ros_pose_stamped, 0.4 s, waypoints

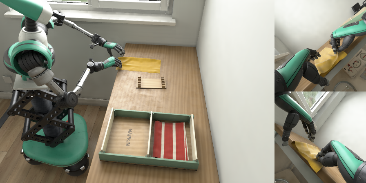R 552 86 22, 74 15 -66, 65 13 75, 0, tips 12 44 124, 22 48 125, 2 51 125, -12 47 122, -28 49 110. L 560 185 33, 44 -38 -81, -62 53 -58, 86, tips 15 4 124, 21 -98 125, 4 -97 125, -13 -98 121, -27 -96 106. Base. Camera 341 -1290 975, 19 73 -66, 97 -24 0
right_pose: {position: {x: 0.5521, y: 0.0857, z: 0.0221}, orientation: {x: 0.578, y: 0.704, z: 0.319, w: 0.261}}
right_gripper: {position: 0.0000}
right_thumb: {thumb_x: 0.0123, thumb_y: 0.0437, thumb_z: 0.1241}
right_index: {index_x: 0.0216, index_y: 0.0480, index_z: 0.1249}
right_middle: {middle_x: 0.0020, middle_y: 0.0508, middle_z: 0.1252}
right_ring: {ring_x: -0.0121, ring_y: 0.0473, ring_z: 0.1217}
right_little: {little_x: -0.0276, little_y: 0.0493, little_z: 0.1096}
left_pose: {position: {x: 0.5601, y: 0.1850, z: 0.0328}, orientation: {x: -0.399, y: 0.865, z: -0.277, w: 0.127}}
left_gripper: {position: 0.0861}
left_thumb: {thumb_x: 0.0146, thumb_y: 0.0039, thumb_z: 0.1245}
left_index: {index_x: 0.0211, index_y: -0.0975, index_z: 0.1254}
left_middle: {middle_x: 0.0037, middle_y: -0.0968, middle_z: 0.1253}
left_ring: {ring_x: -0.0129, ring_y: -0.0979, ring_z: 0.1214}
left_little: {little_x: -0.0273, little_y: -0.0963, little_z: 0.1064}
base: {forward: 0.0000, left: 0.0000, turn_left: 0.000}

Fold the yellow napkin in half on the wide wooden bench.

right_pose: {position: {x: 0.5475, y: 0.0871, z: 0.0217}, orientation: {x: 0.578, y: 0.704, z: 0.319, w: 0.261}}
right_gripper: {position: 0.0004}
right_thumb: {thumb_x: 0.0204, thumb_y: 0.0842, thumb_z: 0.1001}
right_index: {index_x: 0.0186, index_y: 0.0261, index_z: 0.1138}
right_middle: {middle_x: 0.0050, middle_y: 0.0386, middle_z: 0.1191}
right_ring: {ring_x: -0.0121, ring_y: 0.0479, ring_z: 0.1217}
right_little: {little_x: -0.0275, little_y: 0.0493, little_z: 0.1095}
left_thumb: {thumb_x: 0.0147, thumb_y: 0.0038, thumb_z: 0.1245}
left_index: {index_x: 0.0210, index_y: -0.0966, index_z: 0.1254}
left_middle: {middle_x: 0.0037, middle_y: -0.0970, middle_z: 0.1253}
left_ring: {ring_x: -0.0128, ring_y: -0.0974, ring_z: 0.1211}
left_little: {little_x: -0.0276, little_y: -0.0980, little_z: 0.1064}
base: {forward: 0.0000, left: 0.0002, turn_left: 0.000}
